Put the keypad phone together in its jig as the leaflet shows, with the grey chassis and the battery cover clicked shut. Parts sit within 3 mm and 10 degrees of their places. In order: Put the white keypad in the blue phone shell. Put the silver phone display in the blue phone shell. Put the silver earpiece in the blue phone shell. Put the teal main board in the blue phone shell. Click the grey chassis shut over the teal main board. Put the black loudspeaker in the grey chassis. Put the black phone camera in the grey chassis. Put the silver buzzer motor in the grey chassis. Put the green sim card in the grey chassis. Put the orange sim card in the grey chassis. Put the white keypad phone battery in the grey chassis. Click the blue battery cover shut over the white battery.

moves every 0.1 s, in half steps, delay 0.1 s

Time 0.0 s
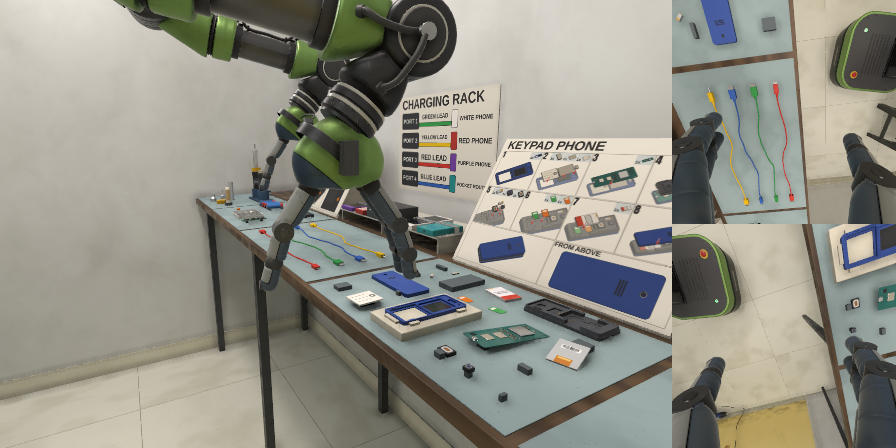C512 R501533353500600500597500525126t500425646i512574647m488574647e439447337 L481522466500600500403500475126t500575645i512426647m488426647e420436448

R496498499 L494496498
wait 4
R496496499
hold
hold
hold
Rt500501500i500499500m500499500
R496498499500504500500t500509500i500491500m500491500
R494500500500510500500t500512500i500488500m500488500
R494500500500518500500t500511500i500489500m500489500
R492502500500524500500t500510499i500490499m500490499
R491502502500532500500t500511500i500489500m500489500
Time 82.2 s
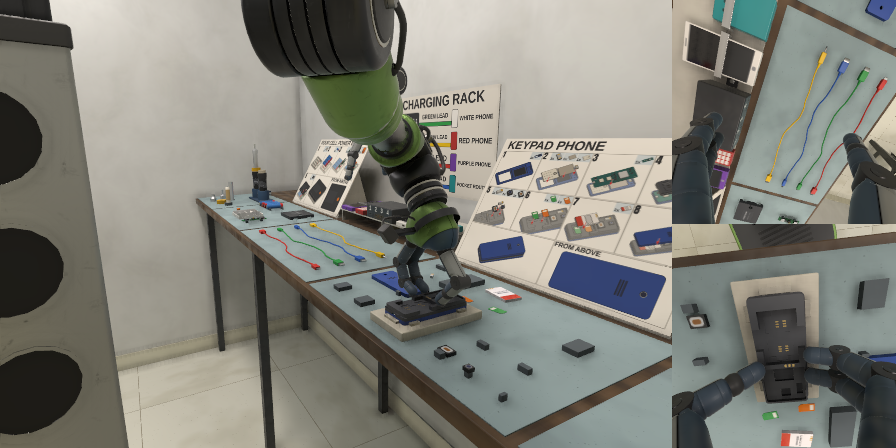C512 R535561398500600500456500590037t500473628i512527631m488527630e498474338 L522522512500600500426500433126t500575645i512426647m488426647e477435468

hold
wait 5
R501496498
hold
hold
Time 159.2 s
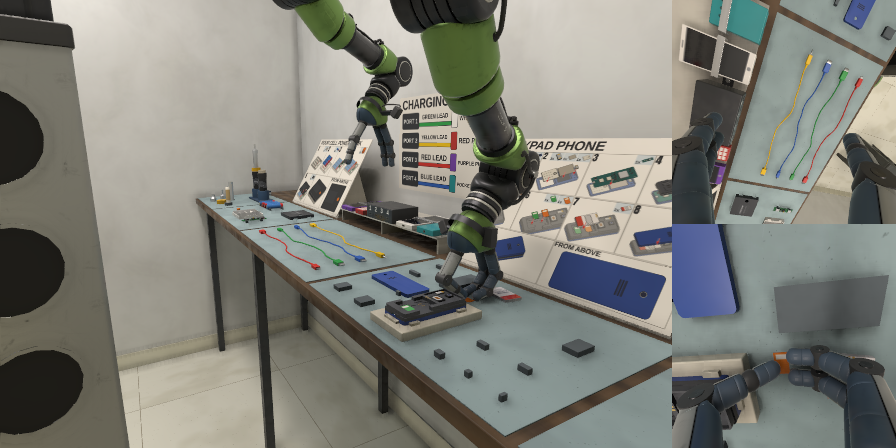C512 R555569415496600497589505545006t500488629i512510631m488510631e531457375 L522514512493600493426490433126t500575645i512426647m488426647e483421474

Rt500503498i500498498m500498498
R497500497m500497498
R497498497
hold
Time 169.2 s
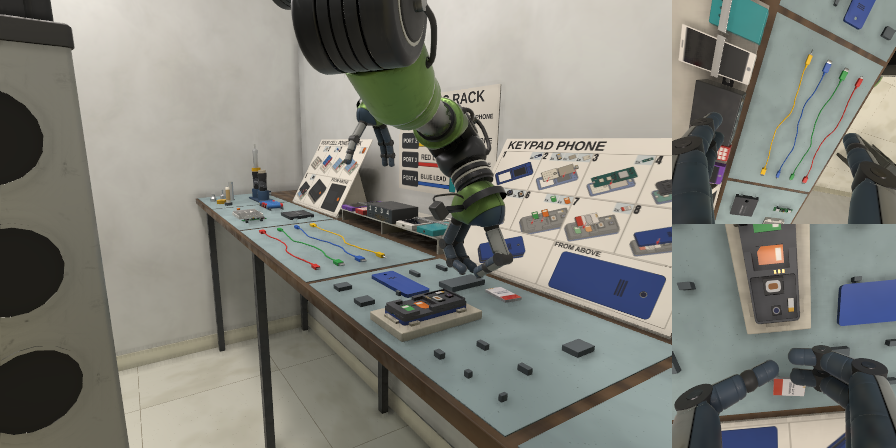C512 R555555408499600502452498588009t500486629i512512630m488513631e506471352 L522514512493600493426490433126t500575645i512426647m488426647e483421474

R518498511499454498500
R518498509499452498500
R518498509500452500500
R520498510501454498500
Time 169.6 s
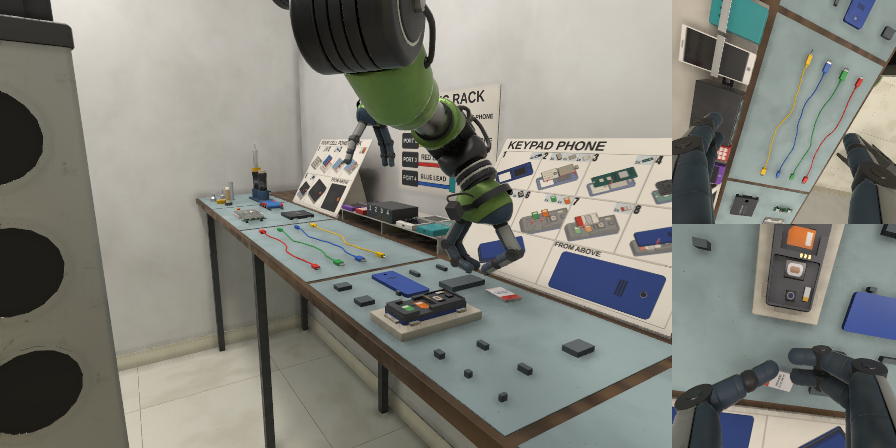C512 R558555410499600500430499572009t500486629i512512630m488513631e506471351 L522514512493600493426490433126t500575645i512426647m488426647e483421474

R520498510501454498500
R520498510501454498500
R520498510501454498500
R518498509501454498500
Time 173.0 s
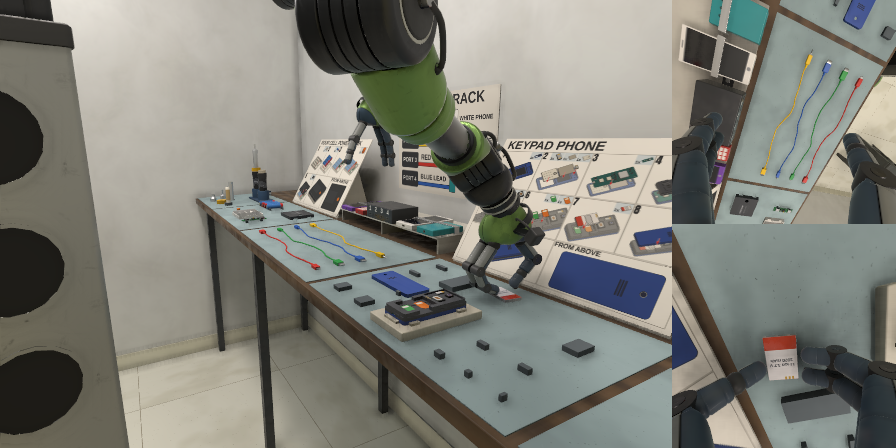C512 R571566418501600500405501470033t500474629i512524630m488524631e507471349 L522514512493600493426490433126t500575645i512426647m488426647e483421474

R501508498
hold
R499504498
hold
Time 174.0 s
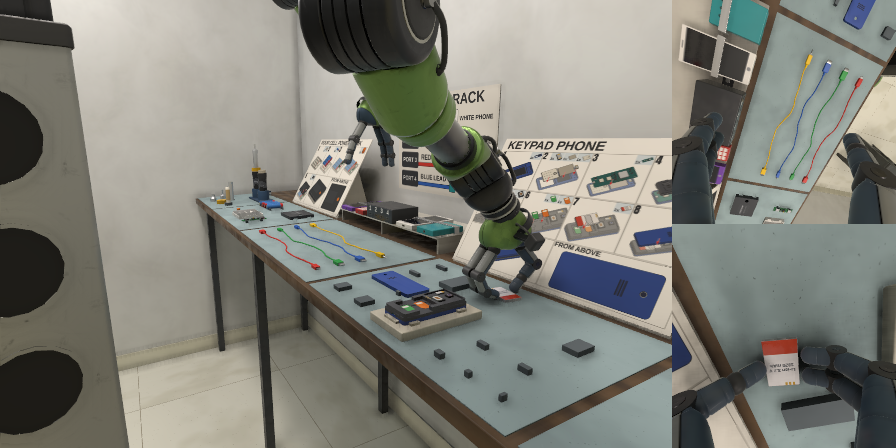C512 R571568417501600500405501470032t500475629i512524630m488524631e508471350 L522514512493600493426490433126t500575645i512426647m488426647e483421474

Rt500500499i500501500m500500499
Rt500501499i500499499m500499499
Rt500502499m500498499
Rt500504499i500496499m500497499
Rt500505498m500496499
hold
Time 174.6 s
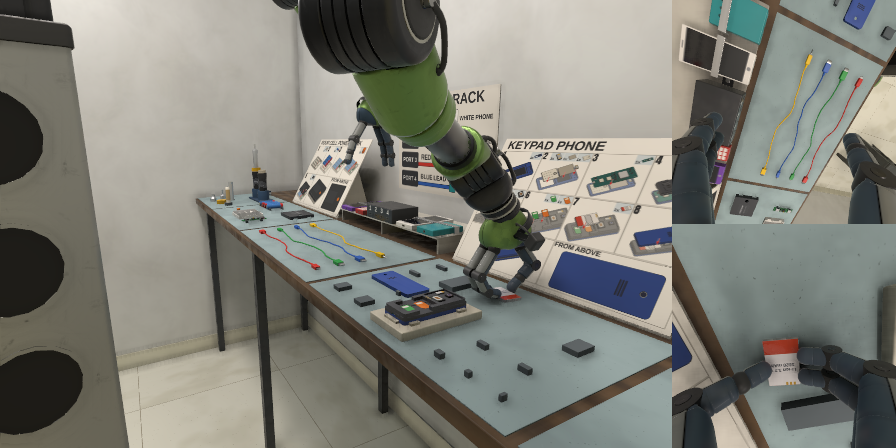C512 R571568417501600500405501470024t500480628i512520630m488520630e508471350 L522514512493600493426490433126t500575645i512426647m488426647e483421474

hold
R499492498
R499484498
R499472498500502500500
R499462498500504500500
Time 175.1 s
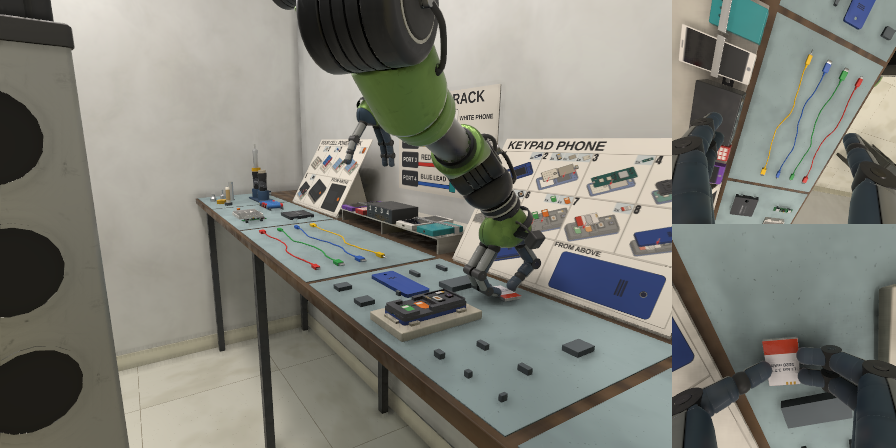C512 R571567417501600500405501470024t500480628i512520630m488520630e508471350 L522514512493600493426490433126t500575645i512426647m488426647e483421474

R495452496499510502500
R489446495499516502500
R480452490499526502500
R471464485499536502500
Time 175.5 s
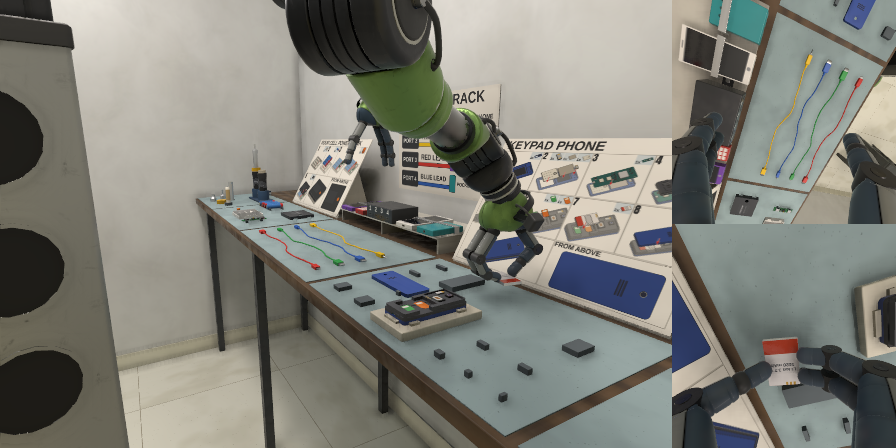C512 R570559417500600500403500476024t500480628i512520630m488520630e506472347 L522514512493600493426490433126t500575645i512426647m488426647e483421474

R462478481500542500500
R457486477500544500500
R455492476500544500500
R455494475500544500500
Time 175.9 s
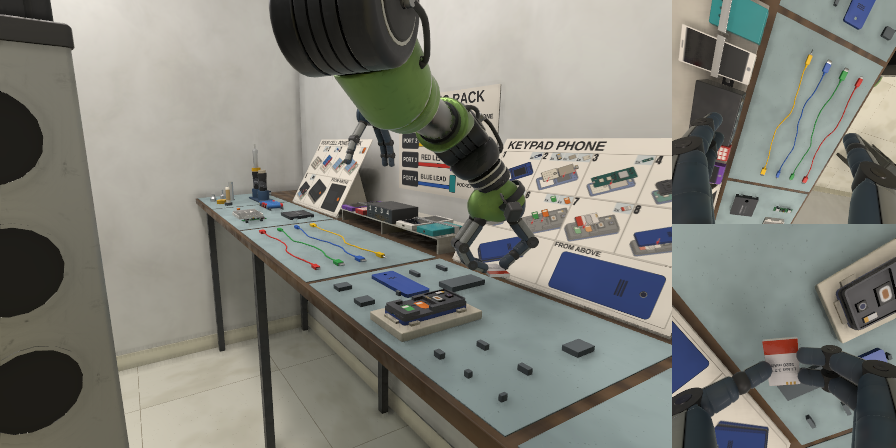C512 R564555414500600500400500499024t500480628i512520630m488520630e502473344 L522514512493600493426490433126t500575645i512426647m488426647e483421474

R455496475498544499500
R457496475498544501500
R456498473499544502500
R456496473500544500500
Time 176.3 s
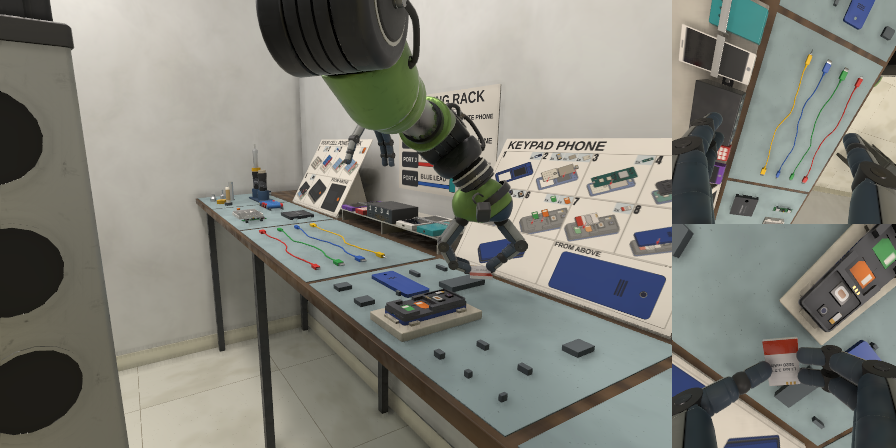C512 R557555410500600500403500524024t500480628i512520630m488520630e500473342 L522514512493600493426490433126t500575645i512426647m488426647e483421474

R454496472500544500500
R453496474498544499500
R451498473498544499500
R452500472498544499500
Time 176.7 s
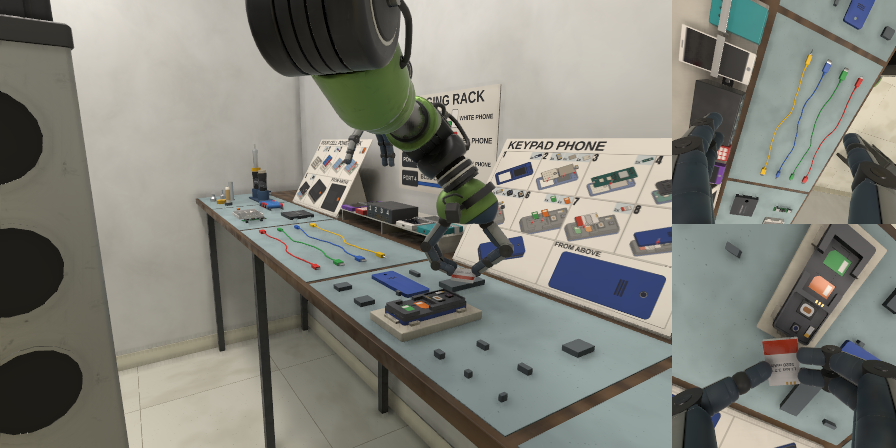C512 R549554406501600500412501548024t500480628i512520630m488520630e498473339 L522514512493600493426490433126t500575645i512426647m488426647e483421474

R450500471498544499500
R450502471498544501500
R446502472498544501500
R446504470498544499500
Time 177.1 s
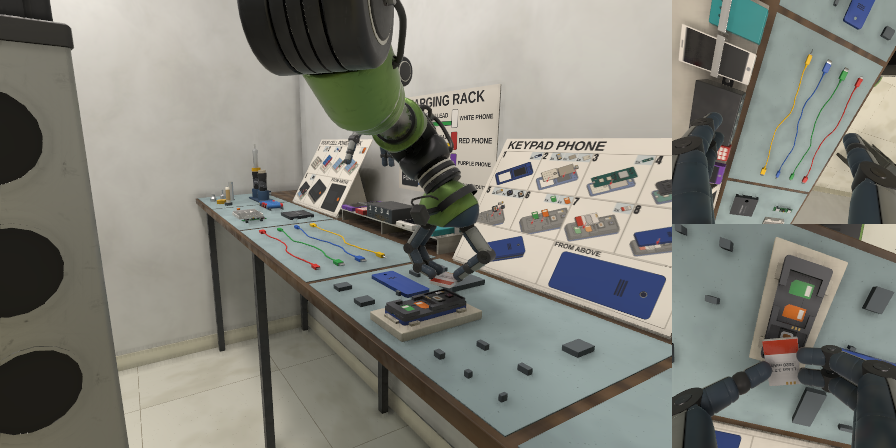C512 R541555401501600499427502569024t500480628i512520630m488520630e497473337 L522514512493600493426490433126t500575645i512426647m488426647e483421474

R446508470498542499500
R450510473498540499500
R457514477499534502500
R466516482499526502500
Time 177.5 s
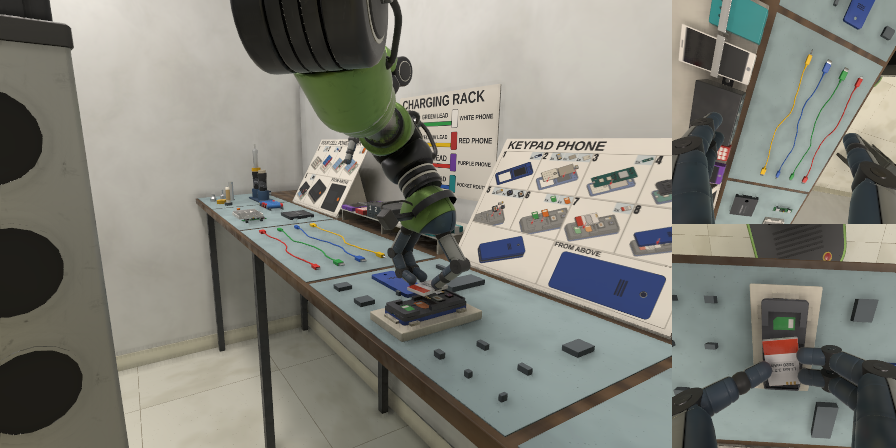C512 R533556397501600498446503584024t500480628i512520630m488520630e496474335 L522514512493600493426490433126t500575645i512426647m488426647e483421474

R479518488499518502500
R488514492
R495510496
hold
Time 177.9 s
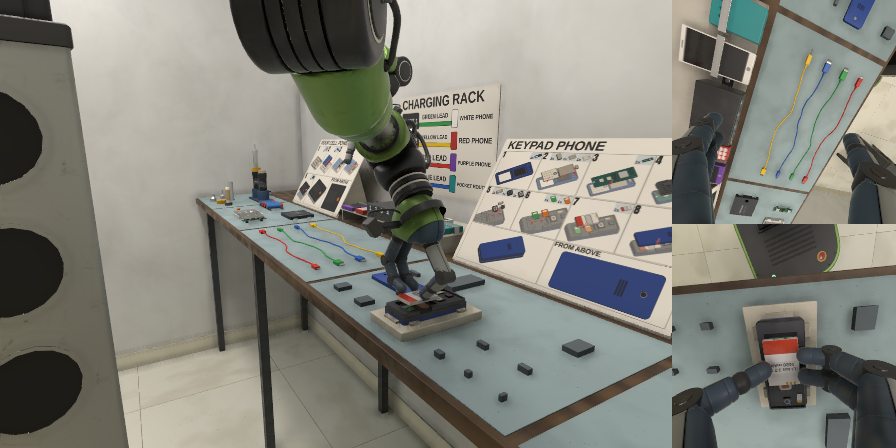C512 R529559395500600497454503589024t500480628i512520630m488520630e496474335 L522514512493600493426490433126t500575645i512426647m488426647e483421474

R496502499
hold
hold
hold
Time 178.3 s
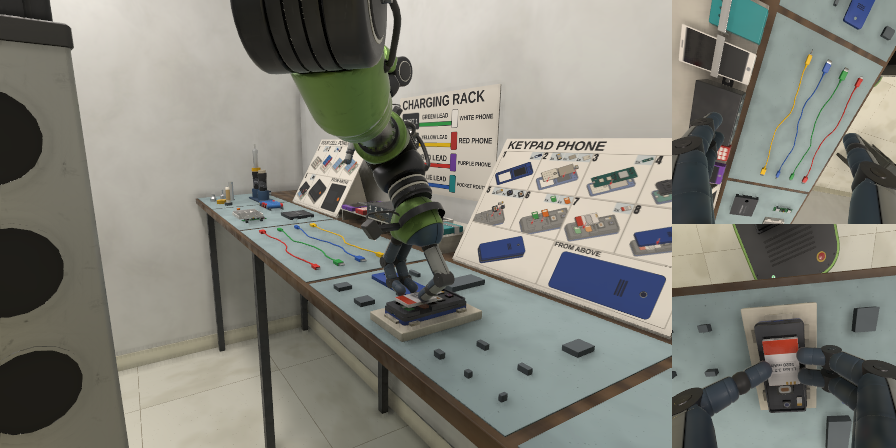C512 R529559395500600497455502589024t500480628i512520630m488520630e496474335 L522514512493600493426490433126t500575645i512426647m488426647e483421474

hold
R501498498
hold
R499500496502500499500t500503499i500496498
hold
R499502496
R499502498502500501500
hold
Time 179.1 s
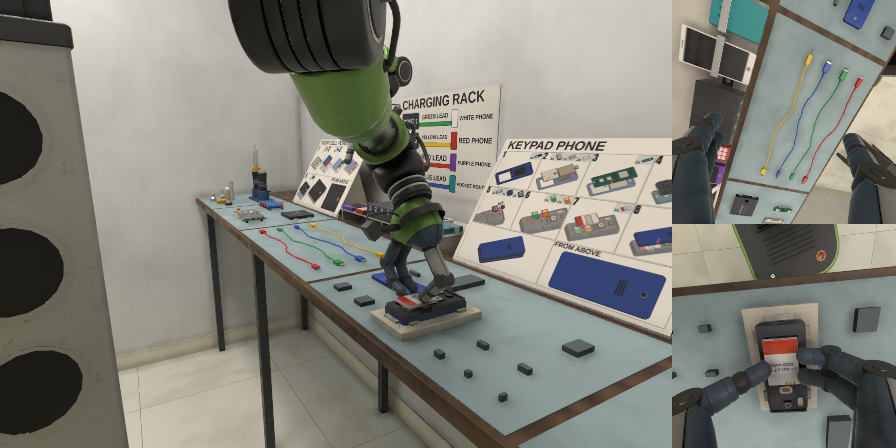C512 R529560395501600498455502589023t500479629i512520630m488520630e496474334 L522514512493600493426490433126t500575645i512426647m488426647e483421474

R499502498
hold
R501502498
hold
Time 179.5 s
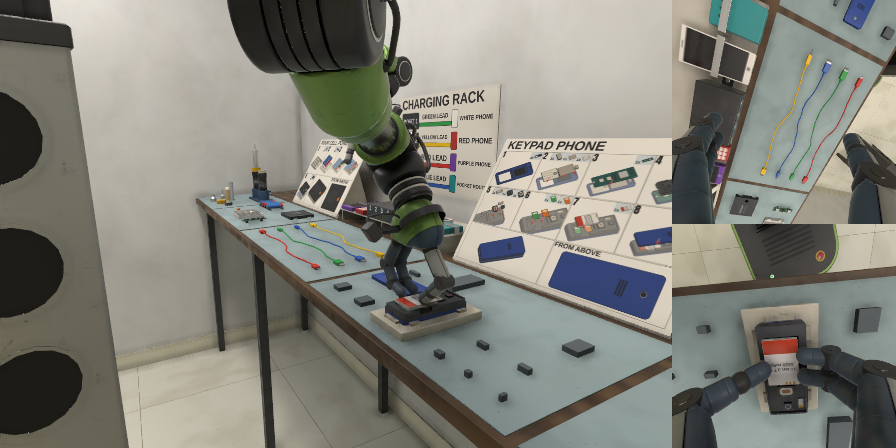C512 R529560394500600499455501589023t500479629i512520630m488520630e496474334 L522514512493600493426490433126t500575645i512426647m488426647e483421474

hold
hold
hold
R498498499
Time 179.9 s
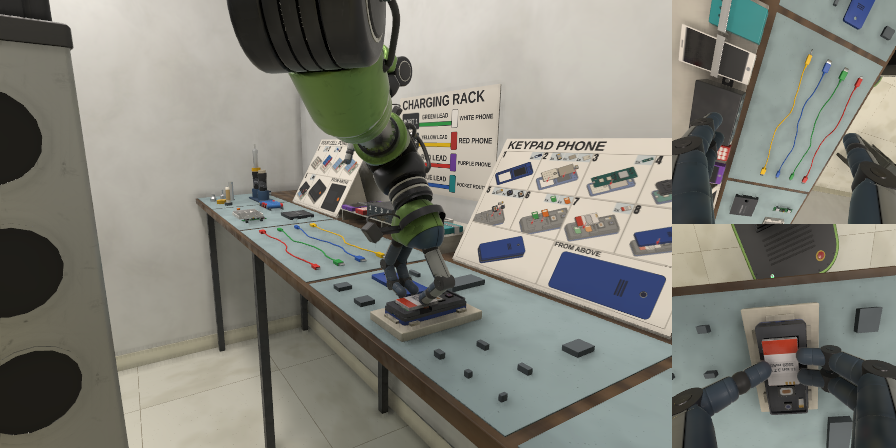C512 R529560394500600499455501589023t500479629i512520630m488520630e496474334 L522514512493600493426490433126t500575645i512426647m488426647e483421474

hold
hold
hold
R498498499
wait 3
R499500498
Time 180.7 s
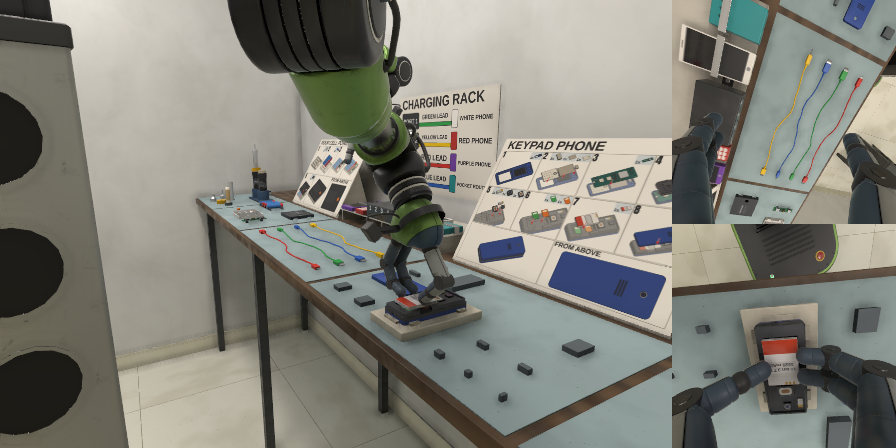C512 R529560395500600499455501589023t500479629i512520630m488520630e496474334 L522514512493600493426490433126t500575645i512426647m488426647e483421474

R499502498
hold
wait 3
R498502499t500505498
hold
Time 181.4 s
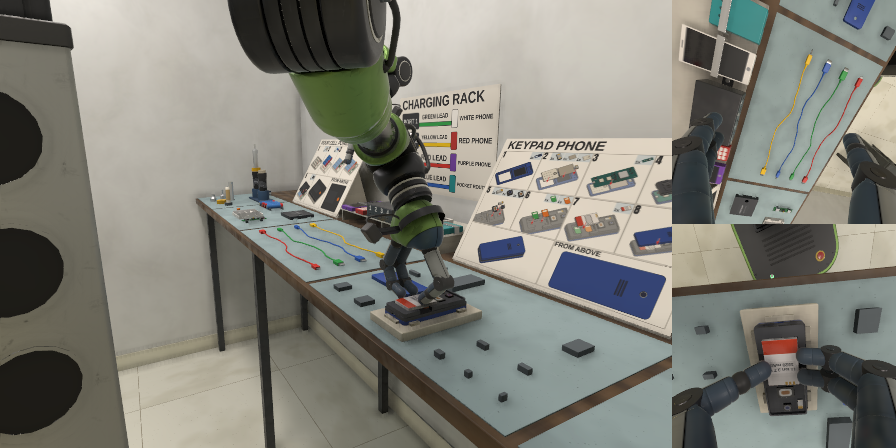C512 R529560395500600499455501589023t500479629i512520630m488520630e496474334 L522514512493600493426490433126t500575645i512426647m488426647e483421474

hold
hold
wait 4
Rt500502499i500498500m500498500
Rt500500499i500499500m500499500
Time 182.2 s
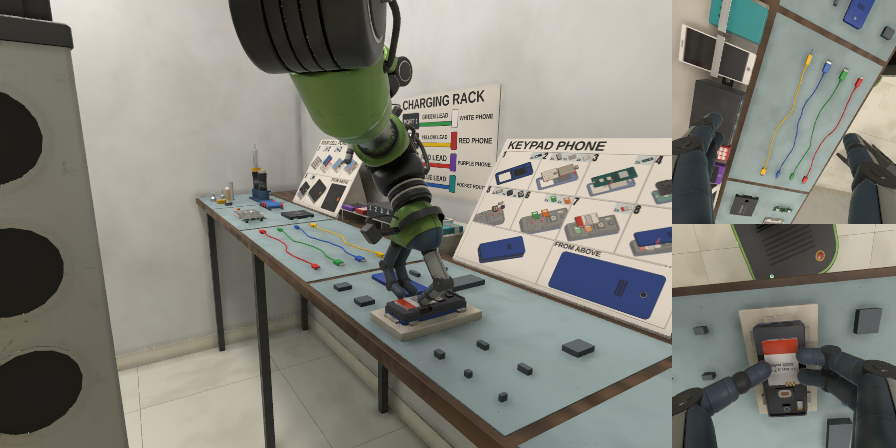C512 R529561395500600499455501589023t500479629i512520630m488520630e496474334 L522514512493600493426490433126t500575645i512426647m488426647e483421474

Rt500498500i500502500m500502500
Rt500497500i500503500m500503500
Ri500504500m500504500
Rt500497501
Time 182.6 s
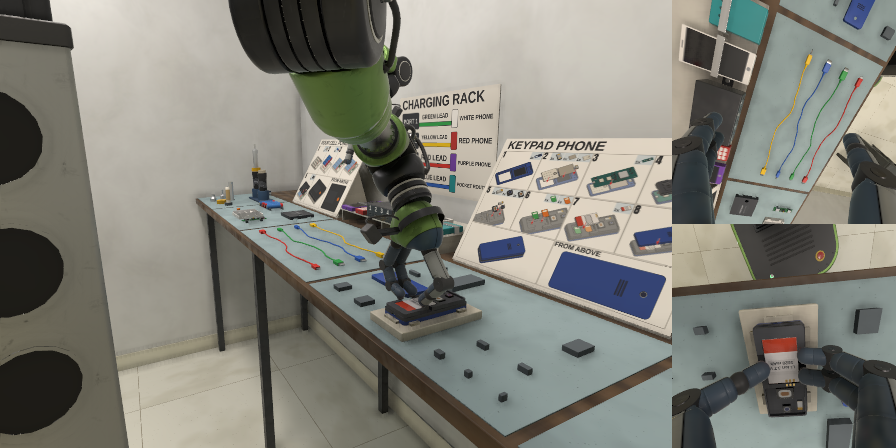C512 R529561395500600499455501589027t500477629i512521630m488521631e496474334 L522514512493600493426490433126t500575645i512426647m488426647e483421474

hold
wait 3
R500492500500498500500t500492500i500508500m500508500
R499484502500494500500t500491501i500509501m500509501
R499478510500486500500
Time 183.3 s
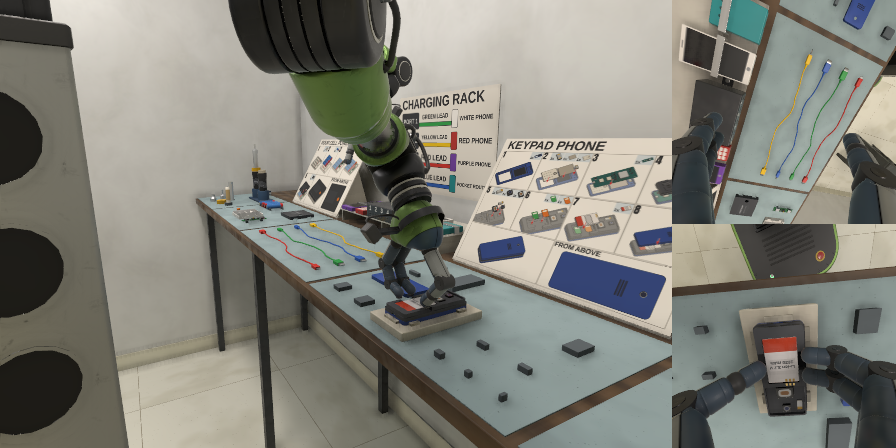C512 R529560395500600499454501589038t500472630i512527631m488526631e496474334 L522514512493600493426490433126t500575645i512426647m488426647e483421474

R499476518500478500500
R499480527500470500500
R499482533502462501500
R498488537502458501500
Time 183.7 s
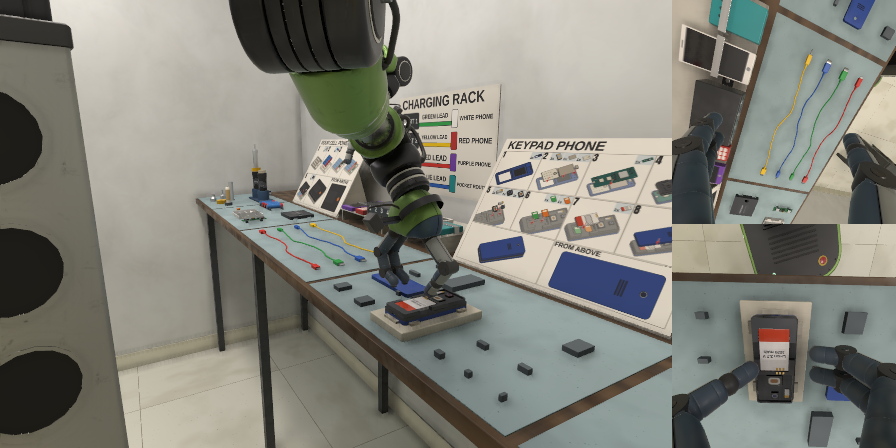C512 R529557398500600499443501582049t500467631i512532631m488532632e496474334 L522514512493600493426490433126t500575645i512426647m488426647e483421474

R497492539502454501500
R497496539500454500500
R497498539500454500500
R499498539502456499500
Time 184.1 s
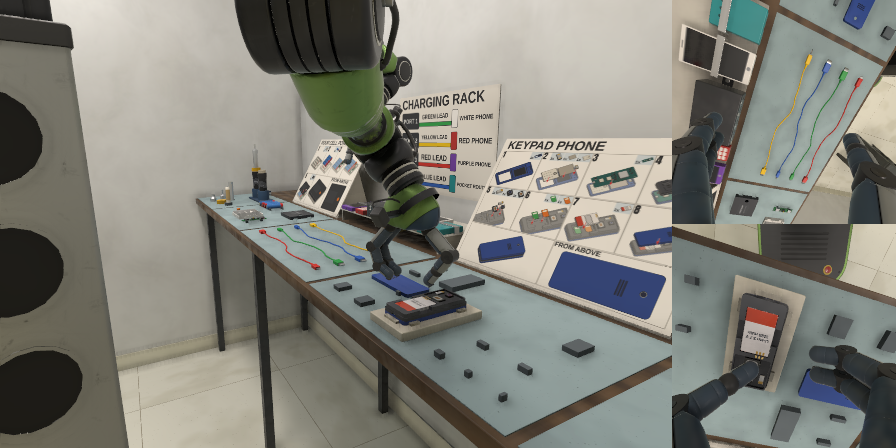C512 R528556405500600499424501565049t500466631i512532631m488532632e496474336 L522514512493600493426490433126t500575645i512426647m488426647e483421474

R500498537502456501500
R500498537502454501500
R500498537500454500500
R500500537502454499500
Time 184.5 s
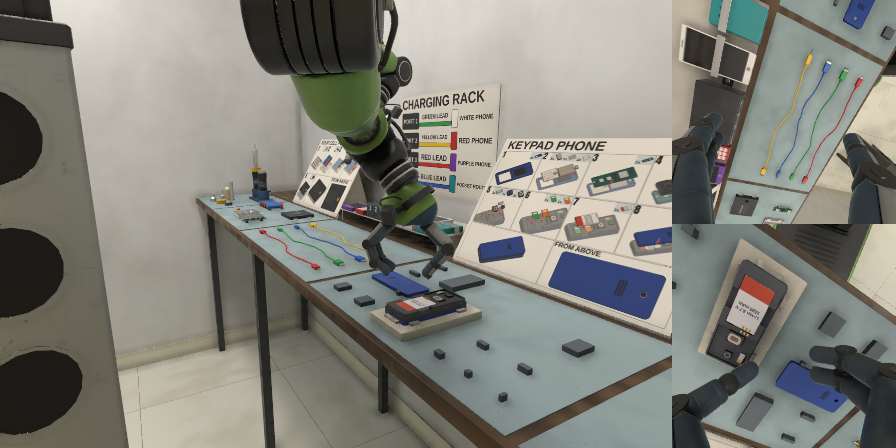C512 R529555411500600499410500543049t500466631i512532631m488532632e497473338 L522514512493600493426490433126t500575645i512426647m488426647e483421474

R500500537502456499500
R498500537502456501500
R498500535500456500500
R498500535500454500500
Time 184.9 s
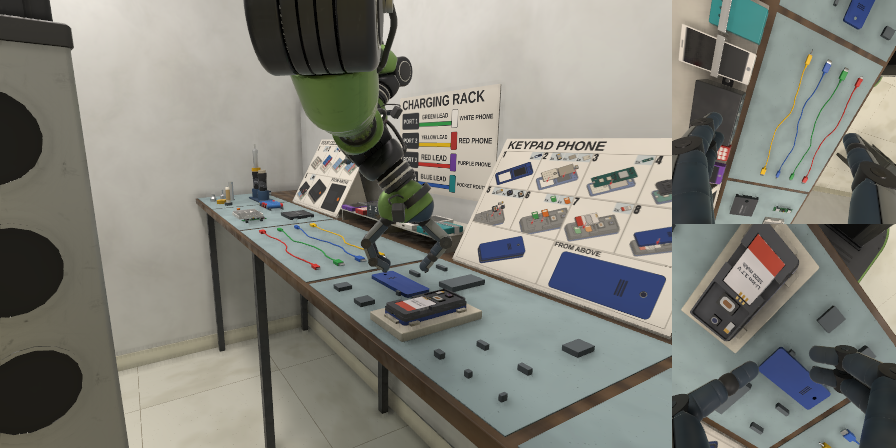C512 R529556418500600500402500519049t500466631i512532631m488532632e497473340 L522514512493600493426490433126t500575645i512426647m488426647e483421474

R498500535500454500500
R500500537502454501500
R500502537502456501500
R500506537502456499500
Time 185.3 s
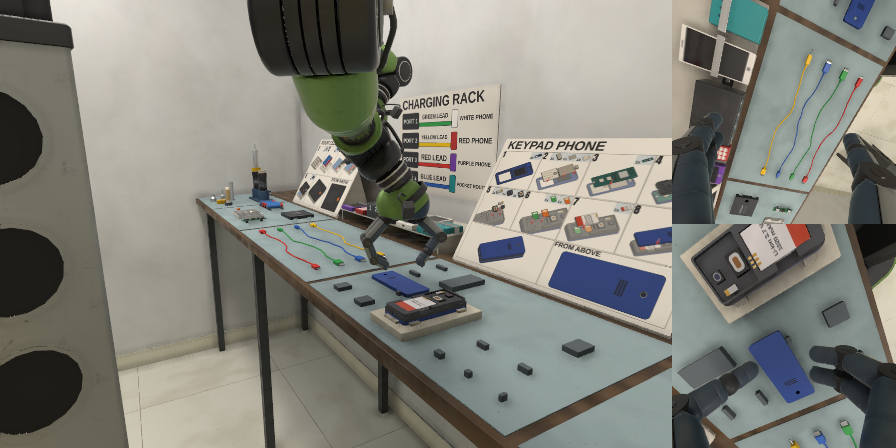C512 R528556423500600499400500496049t500466631i512532631m488532632e497473341 L522514512493600493426490433126t500575645i512426647m488426647e483421474

R500510535502456499500
R500520535500456500500
R499528533500460500500
R499536527500468500500
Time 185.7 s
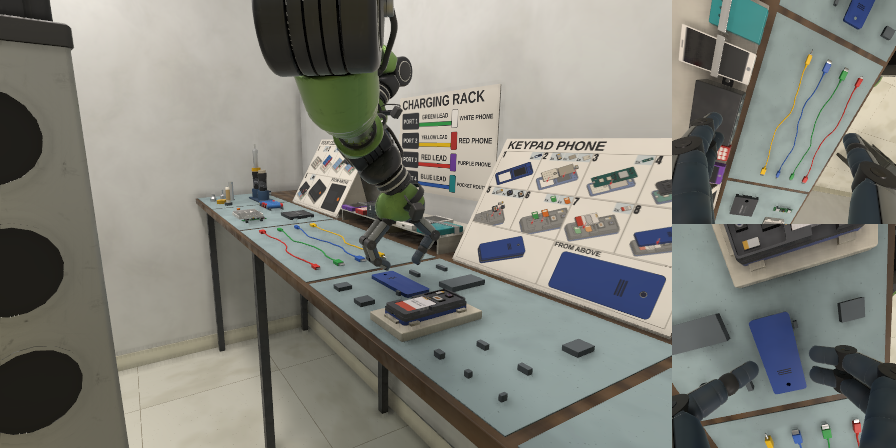C512 R529558430500600499405500468049t500466631i512532631m488532632e497473344 L522514512493600493426490433126t500575645i512426647m488426647e483421474

R497538516502478501500
R500532508502486501500
R499522504
R500512500
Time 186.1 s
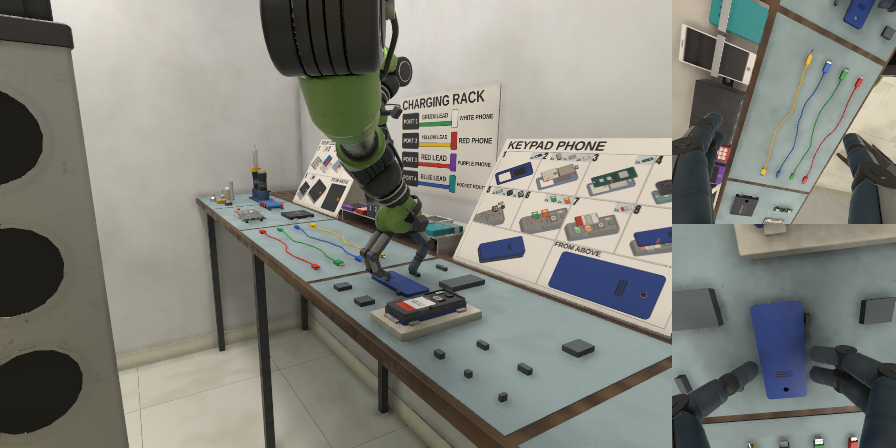C512 R529564434500600500410500456049t500466631i512532631m488532632e498472348 L522514512493600493426490433126t500575645i512426647m488426647e483421474

R499506498
hold
hold
R499500498
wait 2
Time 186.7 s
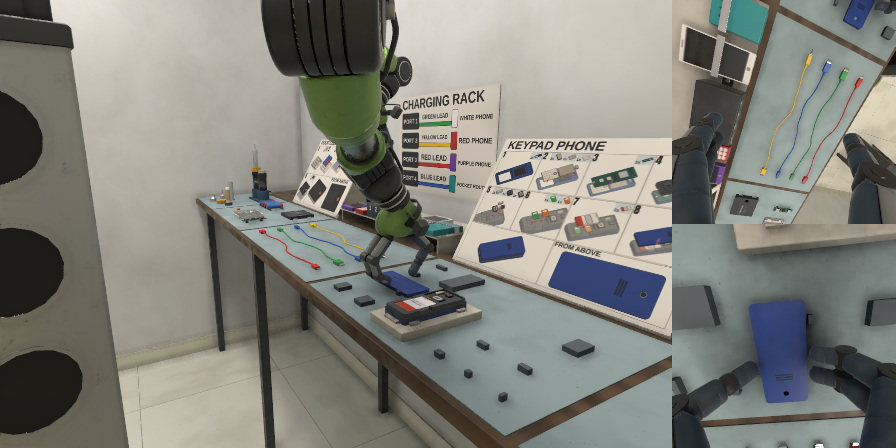C512 R528566434500600500411500455049t500466631i512532631m488532632e498472349 L522514512493600493426490433126t500575645i512426647m488426647e483421474

R499500498
R499502498
R499504498
R501506498
R501506498
R499506498
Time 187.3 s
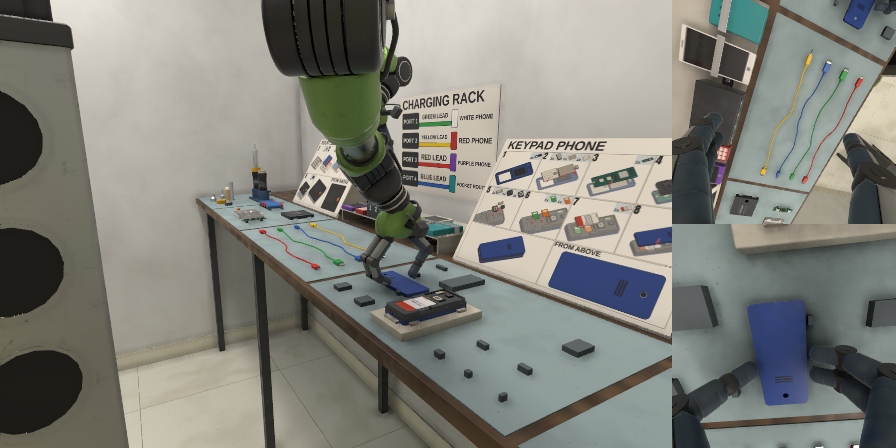C512 R528566434500600500411500455049t500466631i512532631m488532632e499472349 L522514512493600493426490433126t500575645i512426647m488426647e483421474

hold
R498502499
hold
hold
hold
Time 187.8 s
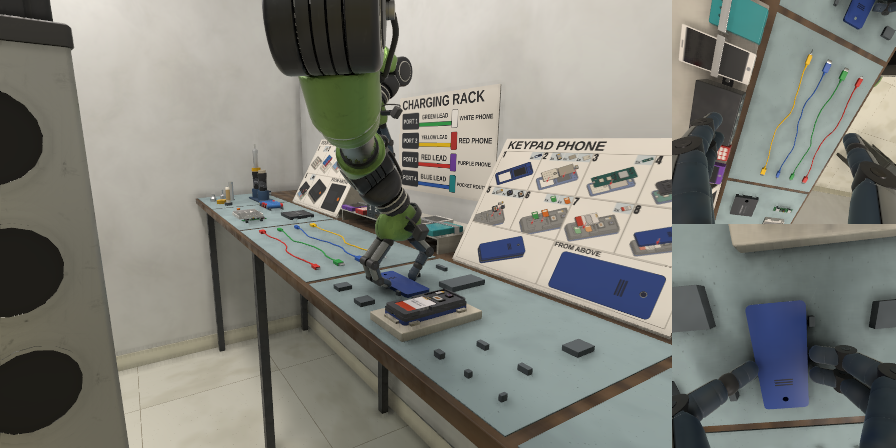C512 R528567434500600500411500455049t500466631i512532631m488532632e499472350 L522514512493600493426490433126t500575645i512426647m488426647e483421474

Ri500495499m500496499
hold
Rm500496499
Rt500501500i500500499m500499500
Rt500504498i500498499m500498499
Rt500505498m500498499
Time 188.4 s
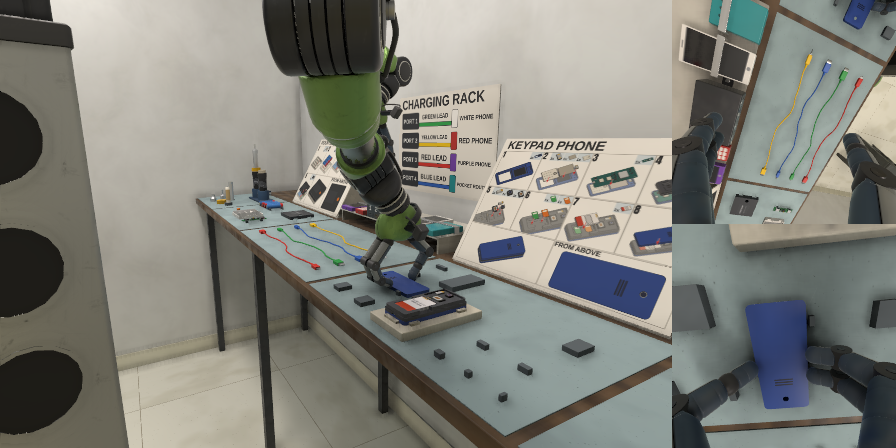C512 R528567434500600500411500455045t500467631i512528630m488529631e499472350 L522514512493600493426490433126t500575645i512426647m488426647e483421474

hold
Rt500504499i500497500m500497500
Ri500496500
Rt500504499i500495499m500496499
R501500498t500504499i500495499m500495499
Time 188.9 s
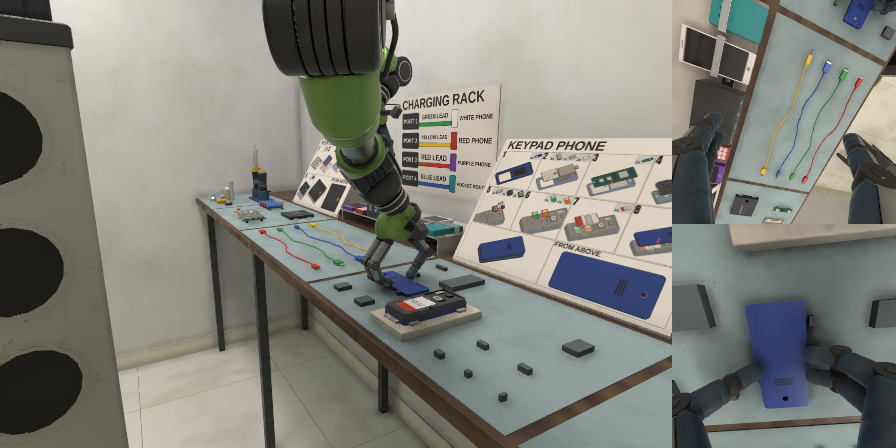C512 R528567434500600500411500455040t500471629i512528631m488528631e499472350 L522514512493600493426490433126t500575645i512426647m488426647e483421474

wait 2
R501494498
R499486498
R499474498500502500500
R499462496
R499452496500504500500
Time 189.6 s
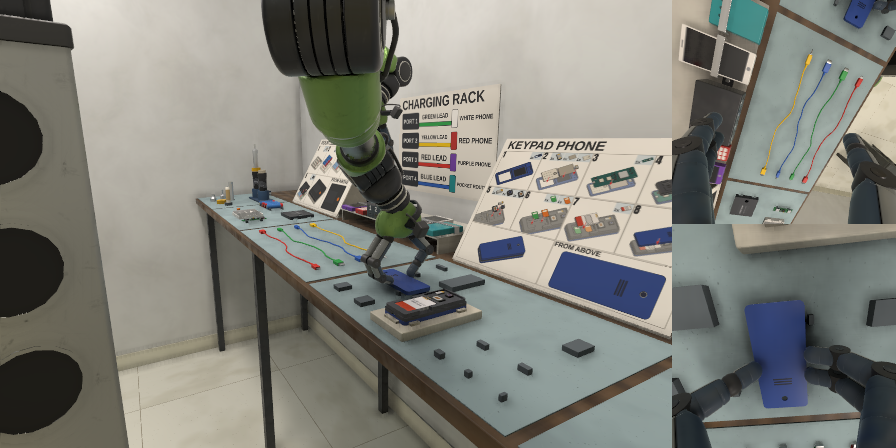C512 R528566434500600500411500455040t500470629i512527631m488527631e498472349 L522514512493600493426490433126t500575645i512426647m488426647e483421474

R500446494500506500500
R501450488500518500500
R502460478500530500500
R503474470500538500500
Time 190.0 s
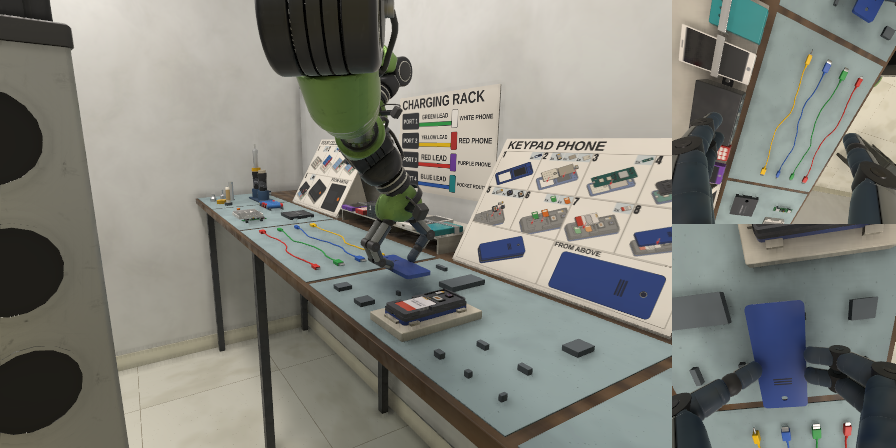C512 R529558433500600500409500459040t500470629i512527631m488527631e498473345 L522514512493600493426490433126t500575645i512426647m488426647e483421474

R504484466500542500500
R505492462500542500500
R505496460500542500500
R507498460500542500500
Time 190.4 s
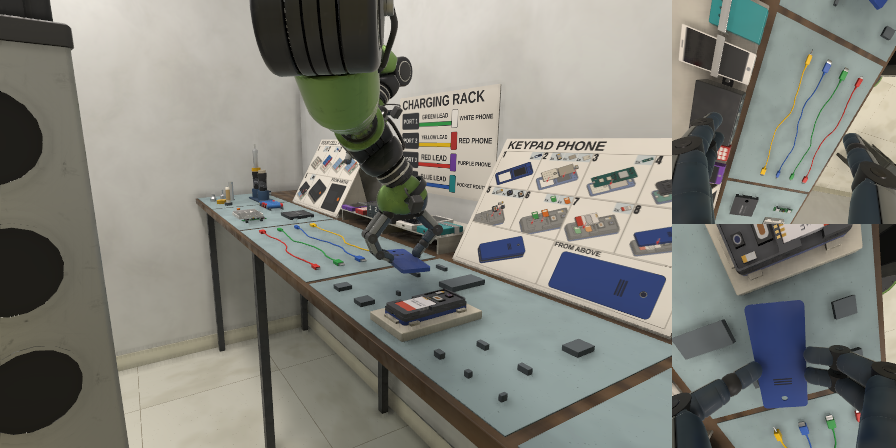C512 R529554428500600500402500480040t500470629i512527631m488527631e497473342 L522514512493600493426490433126t500575645i512426647m488426647e483421474

R507498462498542499500
R504500464498542499500
R502500465498544499500
R502500465500544500500
